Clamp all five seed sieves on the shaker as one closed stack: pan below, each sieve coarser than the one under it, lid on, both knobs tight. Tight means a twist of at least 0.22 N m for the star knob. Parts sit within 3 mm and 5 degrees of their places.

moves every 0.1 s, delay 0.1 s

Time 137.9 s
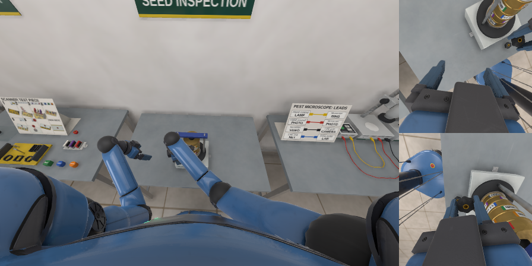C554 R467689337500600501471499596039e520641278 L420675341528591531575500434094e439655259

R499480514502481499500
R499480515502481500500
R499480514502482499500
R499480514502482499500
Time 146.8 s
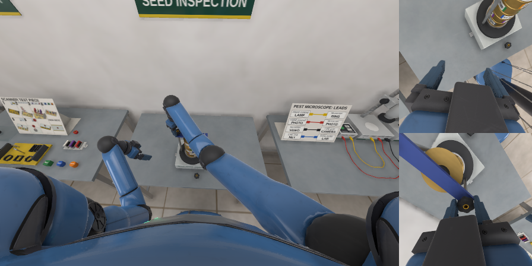C554 R466666369500600500438499422039e511615304 L420675341528591531575500434094e439655259

hold
R500500501
R500500500500498500500
R500500499500488500500
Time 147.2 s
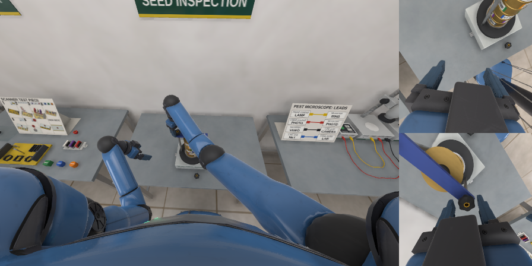C554 R466666370499600500438499422054e511615304 L420675341528591531575499434094e439655259

R500500499500476500500
R500500499500463500500
R500499500500453500500
R500499500500449500500
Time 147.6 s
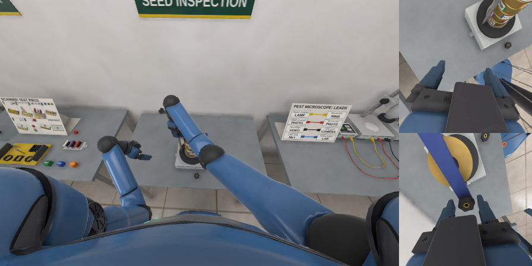C554 R466666370500600500477499403054e511615304 L420675341528591531575500434094e439655259

R500500500500448500500
R500500500500447500500
R500499500500447500500
R500499499500448500500
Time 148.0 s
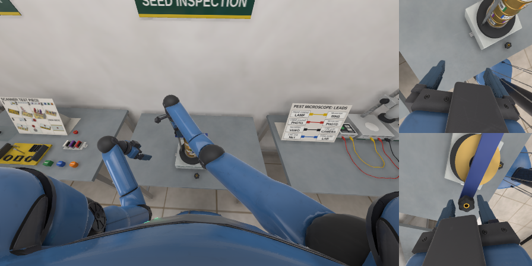C554 R466666370500600500563500422054e511615304 L420675341528591531575499434094e439655259

R500500499500448500500
R500500500500447500500
R500500500500447500500
R500499499500448501500
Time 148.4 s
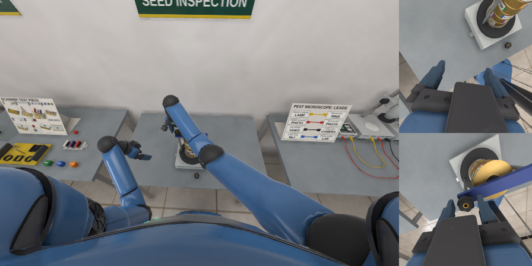C554 R466666370500600500598500482054e511615304 L420675341528591531575500434094e439655259

R500500499500448500500
R501500500500448500500
R500500500500448500500
R500500500500447500500
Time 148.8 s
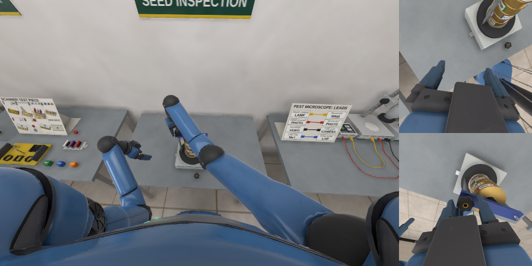C554 R466666370500600500581500558054e511615304 L420675341528591531575500434094e439655259

R500500499500447500500
R500499500500448500500
R501499500500448500500
R501499500500447500500
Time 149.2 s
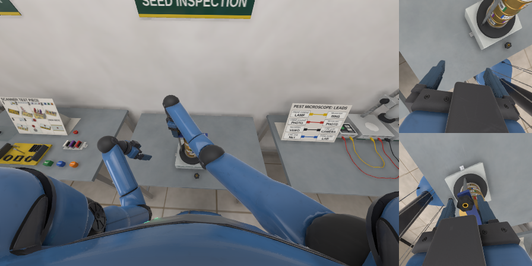C554 R466666369500600500504500600054e511615304 L420675341528591531575499434094e439655259

R500500500500447500500
R500500500500448500500
R500500500500448500500
R500500500500447500500
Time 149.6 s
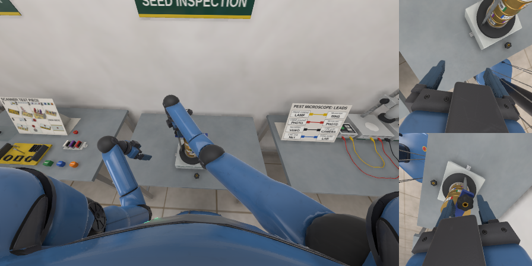C554 R466666370500600500431500572054e511615304 L420675341528591531575500434094e439655259

R499499500500447501500
R500499500500448501500
R500500500501450500500
R500500500501459500500
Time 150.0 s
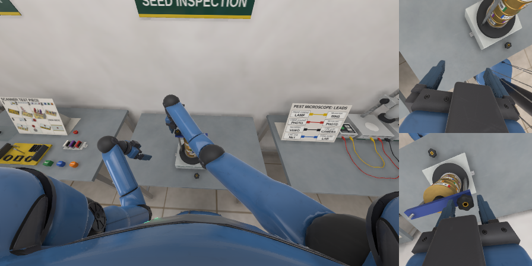C554 R466666370500600500401500510054e511615304 L420675341528591531575499434094e439655259

R500500499500470500500
R501500500500484500500
hold
hold
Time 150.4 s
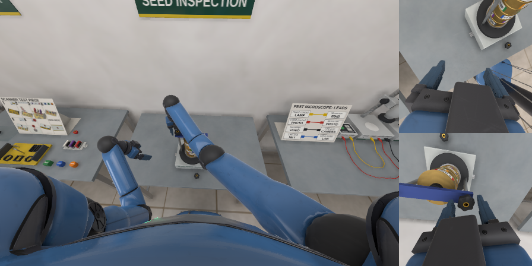C554 R466666370500600500404500473054e511615304 L420675341528591531575499434094e439655259

hold
R500501498
R500502497500500500460
R500502498500500500460
R500500500500500500460
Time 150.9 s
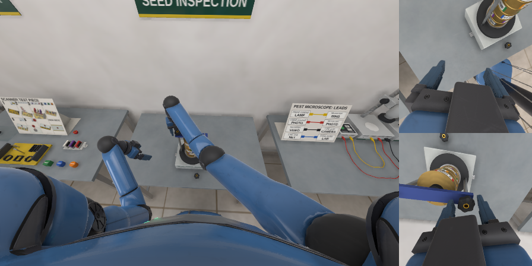C554 R466667369500600500404500473054e511616303 L420675341528591531575500434094e439655259

R500500500
R500500500500500500460
R500500500500500500490
R500500500500500500490
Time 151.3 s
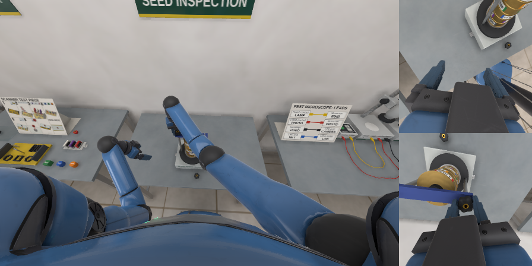C554 R466667369500600500404500473034e511616303 L420675341528591531575500434094e439655259

R500500500500500500490
R500500500500500500490
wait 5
R500501500500502500500
R500501499500510500500
R500501499500520500500
R500501499500531500500
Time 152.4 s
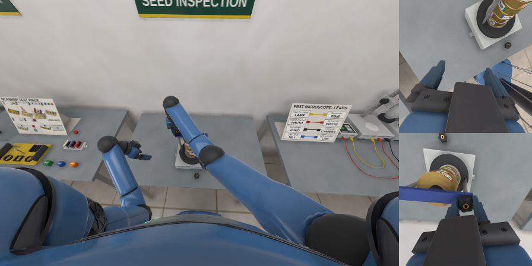C554 R466667369500600500401500484034e511616303 L420675341528591531575500434094e439655259

R500501500500541500500
R500501500499545500500
R500501499500546500500
R500501499500546500500
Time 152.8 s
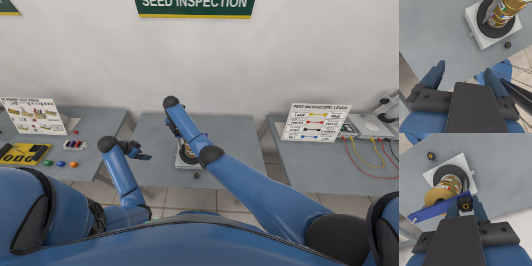C554 R466667369500600500410500544034e511616304 L420675341528591531575500434094e439655259

R500501500499545500500
R500501500500545500500
R500501500500546500500
R500501500499545500500
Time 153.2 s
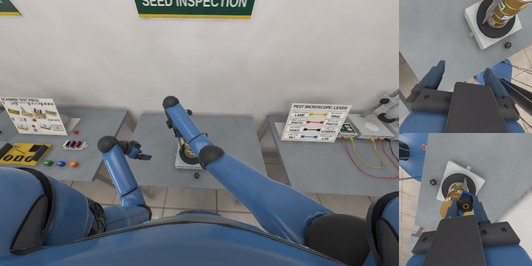C554 R466667369500600500451500587034e511616304 L420675341528591531575500434094e439655259

R500501500500545500500
R500501500500546500500
R500501500500545500500
R500501500500545500500
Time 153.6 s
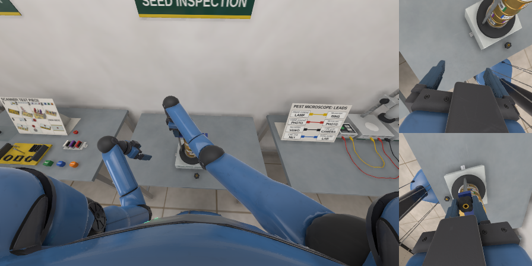C554 R466667369500600500519500598034e511615304 L420675341528591531575500434094e439655259

R500501500500546500500
R500501500500546500500
R500501500500544500500
R500501499500535500500
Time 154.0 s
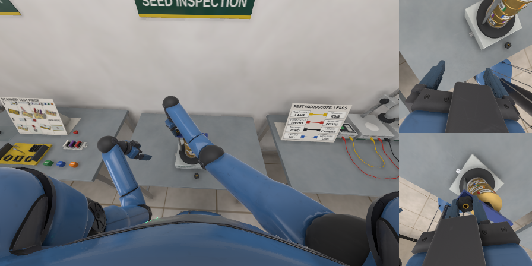C554 R466667369500600500583500556034e511615304 L420675341528591531575500434094e439655259

R500501499500525500500
R500501499500514500500
hold
hold
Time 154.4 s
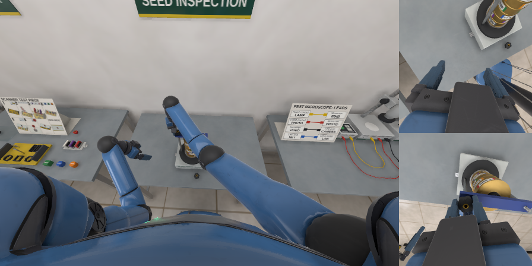C554 R466667369500600500596500527034e511615303 L420675341528591531575500434094e439655259

R500501499500508500500
R500501499500518500500
R500501499500529500500
R500501499500537500500
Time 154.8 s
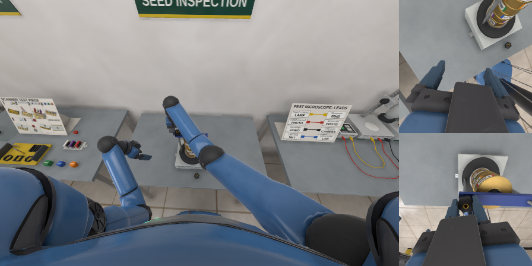C554 R466667369500600500599500513034e511615303 L420675341528591531575500434094e439655259

R500501499500540500500
R500501500500540500500
R500501500500541500500
R500501500500541500500
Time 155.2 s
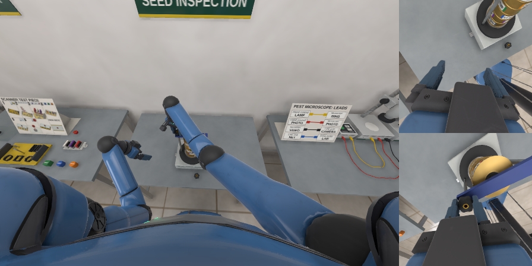C554 R466667369500600500590500456034e511615304 L420675341528591531575500434094e439655259

R500501500500541500500
R500501500500540500500
R500501500500540500500
R499501500500541500500
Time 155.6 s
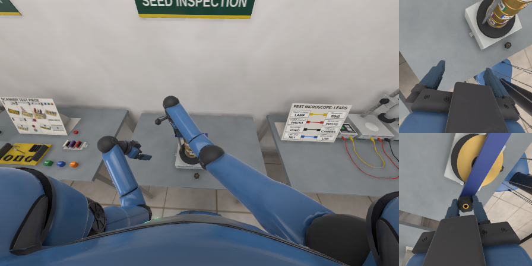C554 R466667369500600500546500411034e511615304 L420675341528591531575500434094e439655259

R499501500500541500500
R499501500500541500500
R499501500500541500500
R499501500500539500500
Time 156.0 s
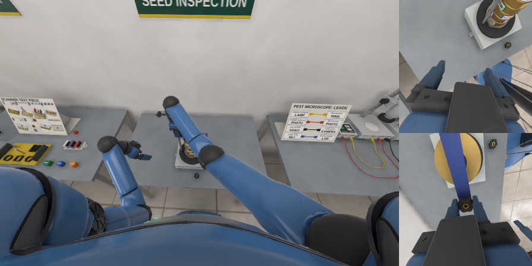C554 R466667369500600500485500401034e511615304 L420675341528591531575500434094e439655259

R499501500500532500500
R499501500500523500500
R499501500500512500500
hold
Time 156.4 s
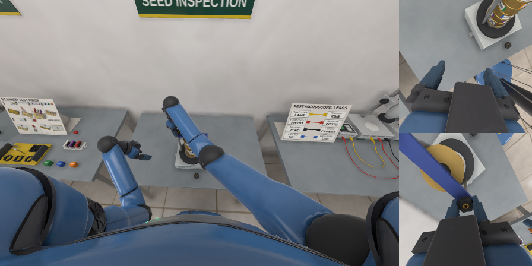C554 R466667369500600500439500421034e511615304 L420675341528591531575500434094e439655259

hold
R499501500500500500520
hold
hold
hold
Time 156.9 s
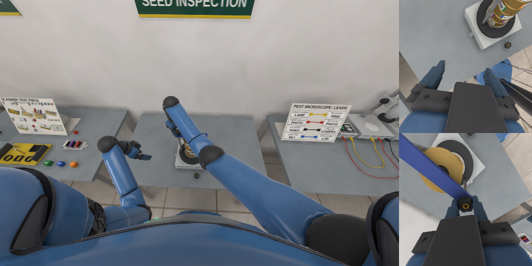C554 R466667369500600500437500422042e511615304 L420675341528591531575500434094e439655259

R500499500
hold
R501499499500498500500
R501500499500488500500
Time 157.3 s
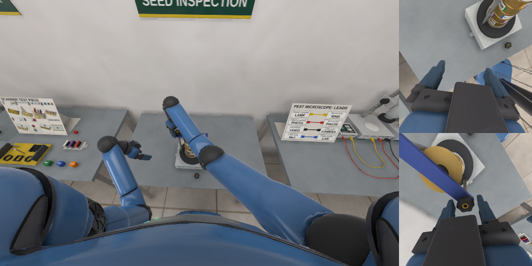C554 R466667369500600500438500422054e511616303 L420675341528591531575499434094e440655259

R500500500500476500500
R500500500500463500500
R500500500500452500500
R500500500500448500500
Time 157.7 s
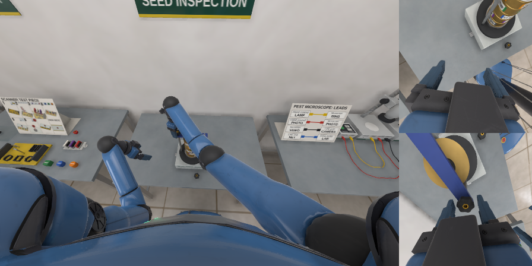C554 R466667369500600500478500402054e511616303 L420675341528591531575500434094e439655259

R500499500500447500500
R500499500500446500500
R500499500500446500500
R500500500500447500500
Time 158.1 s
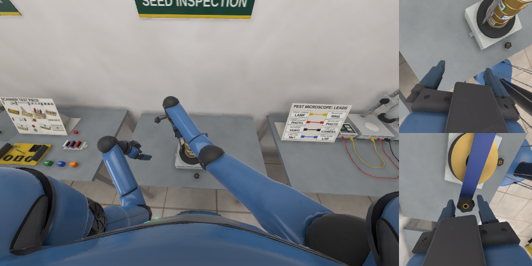C554 R466667369500600500548500412054e511616303 L420675341528591531575500434094e439655259

R500500500500447500500
R500500499500446500500
R500500499500446500500
R500500499500447500500
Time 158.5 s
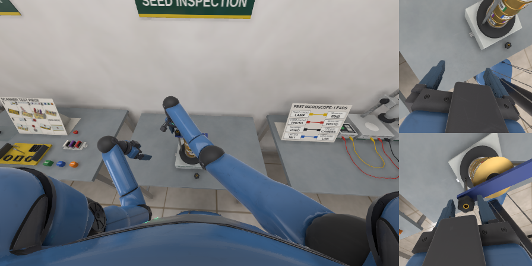C554 R466667369500600500597500475054e511616303 L420675341528591531575499434094e439655259

R500499500500447500500
R500499500500447500500
R501499500500446500500
R501500500500446500500
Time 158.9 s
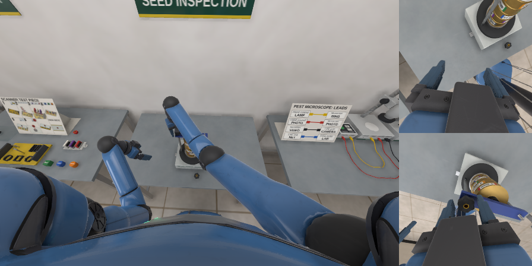C554 R466667369500600500584500554054e511616303 L420675341528591531575500434094e439655259

R500500500500447500500
R500499500500447500500
R500499500500446500500
R500500500500446500500
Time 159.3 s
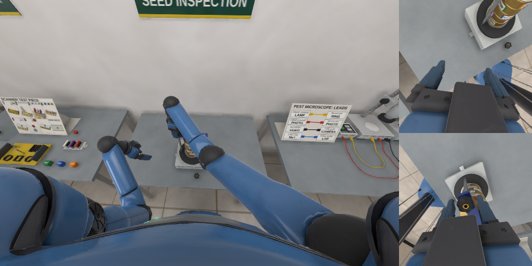C554 R466667369500600500518500598054e511616303 L420675341528591531575500434094e439655259

R500500500500447500500
R500500500501447500500
R500499500501447500500
R500500499500446500500
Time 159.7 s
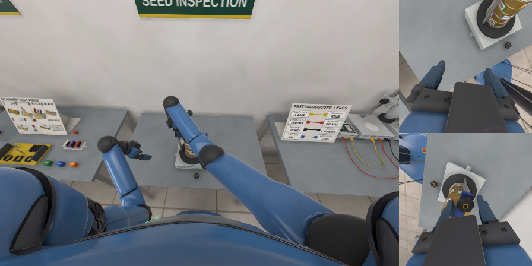C554 R466667369500600500440500580054e511615304 L420675341528591531575499434094e439655259

R500500499500446500500
R501499499500447500500
R501499500500449500500
R500500500500458500500
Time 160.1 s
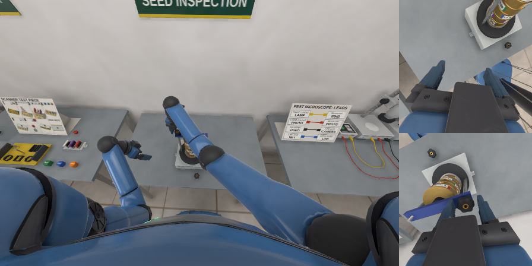C554 R466667369500600500401500510054e511616303 L420675341528591531575500434094e439655259

R500500500500470500460
R500500499500484500460
R500499499500495500460
hold
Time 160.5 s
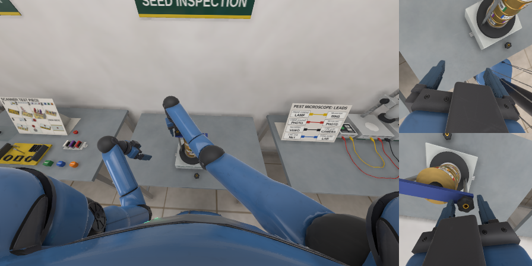C554 R466667369500600500407500464054e511616303 L420675341528591531575500434094e439655259

R500500500500500500460
R500500500500500500490
R500500500500502500490
R500500500500511500490
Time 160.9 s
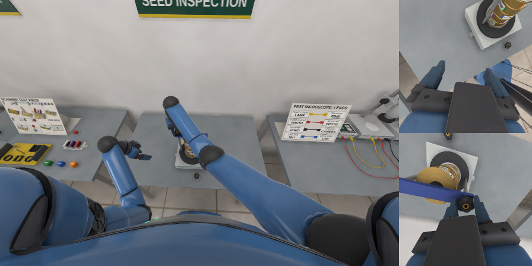C554 R466667369500600500407500463039e511616304 L420675341528591531575500434094e439655259

R500500500500522500500
R500500500500535500500
R500500500500545500500
R500500500500549500500
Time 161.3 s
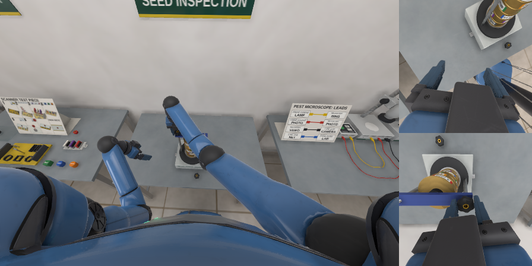C554 R466667369500600500400500495039e511616303 L420675341528591531575500434094e439655259

R500500500500550500500
R500500500500550500500
R500500500500550500500
R500500500500550500500
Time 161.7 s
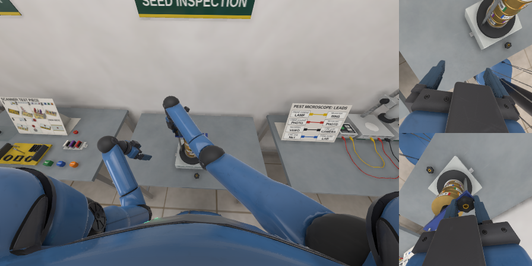C554 R466667369500600500424500565039e511616303 L420675341528591531575499434094e439655259

R501500500500550500500
R501500500500550500500
R501500500500550500500
R501500500500550500500
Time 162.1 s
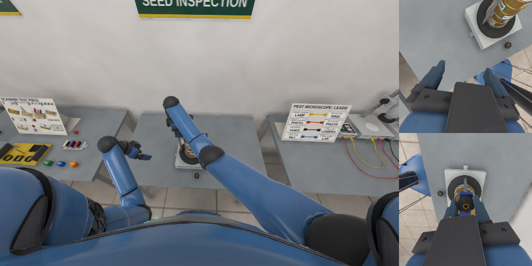C554 R466667369500600500491500600039e511616303 L420675341528591531575499434094e440655259

R501500500500550500500
R501500499500550500500
R501500499500550500500
R501500499499550500500
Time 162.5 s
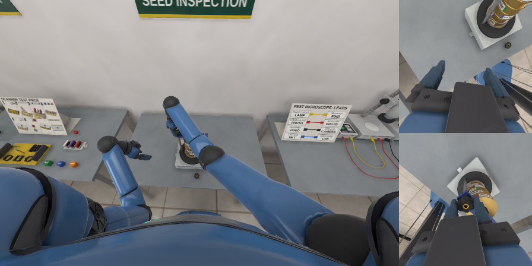C554 R466667369500600500570500571039e511616303 L420675341528591531575499434094e440655259

R501500499499549500500
R501500499500550500500
R500500499500550500500
R500500499499550500500
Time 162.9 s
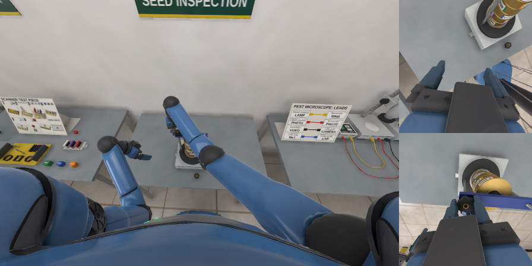C554 R466667369500600500600500503039e511616303 L420675341528591531575499434094e440655259

R500500499500550500500
R500500499500550500500
R500500499500550500500
R500500499500550500500
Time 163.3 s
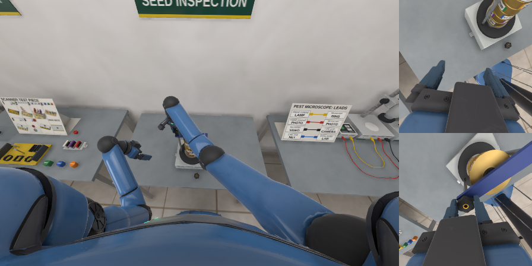C554 R466667369500600500580500440039e511616303 L420675341528591531575500434094e439655259

R499500499500550500500
R499500499500549500500
R499500499500549500500
R499500499500550500500
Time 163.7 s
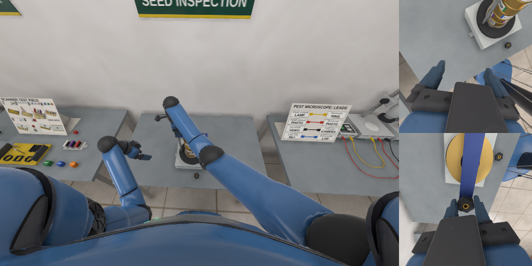C554 R466667369500600500516500401039e511616303 L420675341528591531575500434094e439655259

R499500500500549500500
R499500500500540500500
R499500500500528500500
R499500500500515500500
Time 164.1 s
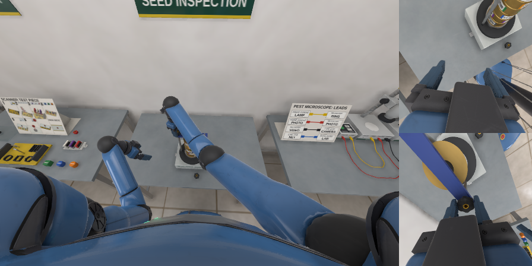C554 R466667369500600500444500417039e511615304 L420675341528591531575500434094e439655259

hold
hold
R499500500500499501515
hold
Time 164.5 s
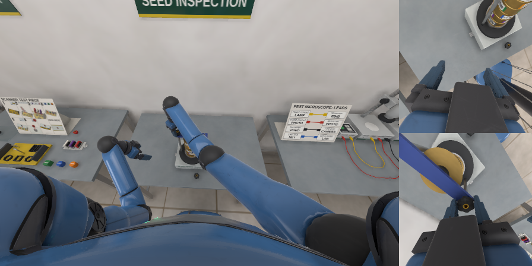C554 R466667369500600500438500422039e511616303 L420675341528591531575500434094e439655259

hold
R500500500500500500500
R500499500500498500500
R501499500500489500500
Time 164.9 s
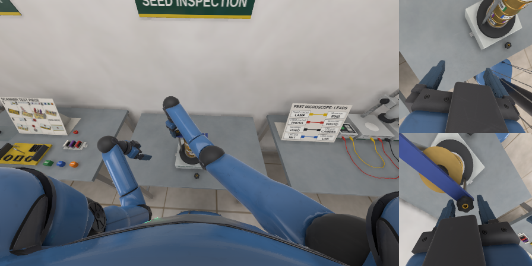C554 R466667369500600500438500422054e511616303 L420675341528591531575499434094e440655259

R501500500500477500500
R501500500500463500500
R500500500500453500500
R499500500500449500500
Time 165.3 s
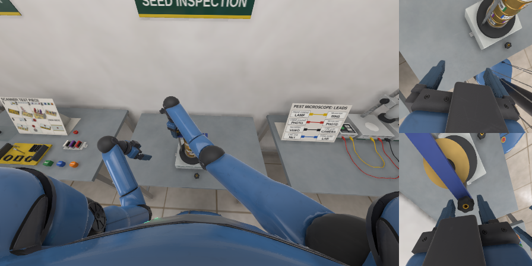C554 R466667369500600500468500405054e511616303 L420675341528591531575500434094e439655259

R500500500500448500500
R500499499500448500500
R500499499500448500500
R500500500500447500500
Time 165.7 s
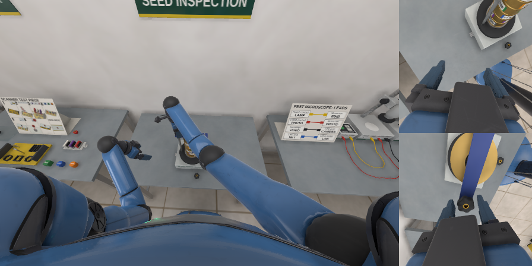C554 R466667369500600500545500411054e511616303 L420675341528591531575499434094e440655259

R500500500500447500500
R500499500500448500500
R500500499500448500500
R501500499500448500500
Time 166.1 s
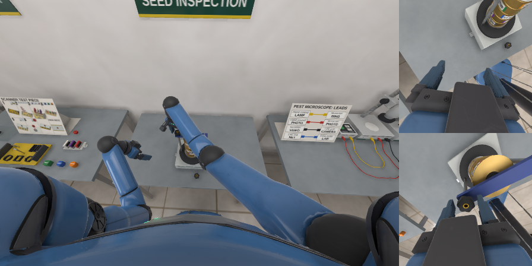C554 R466667369500600500596500471054e511616303 L420675341528591531575500434094e439655259

R501500499500448500500
R500499500500448500500
R500499500500447500500
R500499500500447500500
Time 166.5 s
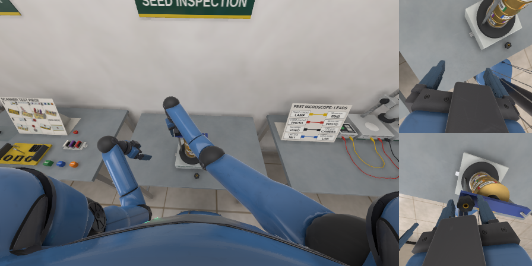C554 R466667369500600500582500557054e511616303 L420675341528591531575500434094e439655259

R501500500500448500500
R500500500500448500500
R500500500500448500500
R500499500500448500500
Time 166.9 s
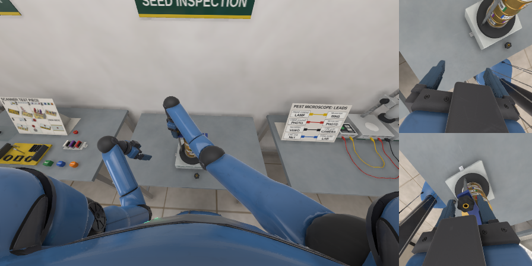C554 R466667369500600500525500597054e511616303 L420675341528591531575499434094e439655259

R500499500500447500500
R500500500500447500500
R500500499500448500500
R500500499501448500500
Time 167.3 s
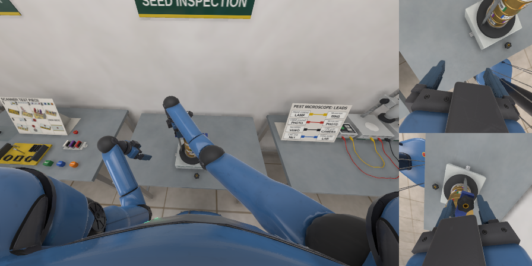C554 R466667369500600500439500579054e511615304 L420675341528591531575500434094e439655259

R500500500501450500500
R500500500500459500500
R500499500500470500460
R501499500500484500460
